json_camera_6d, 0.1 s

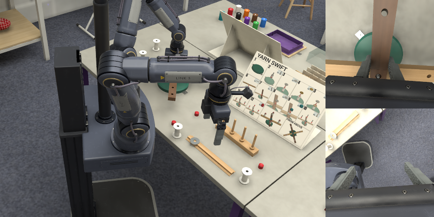R 158 63 1229, -7 75 66, 18 66 -73, 110. L 59 -193 1970, -7 74 66, -99 -11 1, 36. Base. Camera 1260, 7 -75 -66
{"right": {"position": [0.158, 0.063, 1.229], "rotation": [0.980, -0.071, 0.184, 0.185, 0.659, -0.729], "gripper": 0.110}, "left": {"position": [0.059, -0.193, 1.970], "rotation": [-0.078, 0.659, -0.748, -0.994, -0.107, 0.009], "gripper": 0.036}, "base": [0.000, 0.000, 0.000]}

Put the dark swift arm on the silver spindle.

{"right": {"position": [0.158, 0.062, 1.229], "rotation": [0.980, -0.071, 0.184, 0.185, 0.659, -0.729], "gripper": 0.110}, "left": {"position": [0.059, -0.195, 1.969], "rotation": [-0.077, 0.658, -0.749, -0.995, -0.102, 0.012], "gripper": 0.026}, "base": [0.000, 0.000, 0.001]}
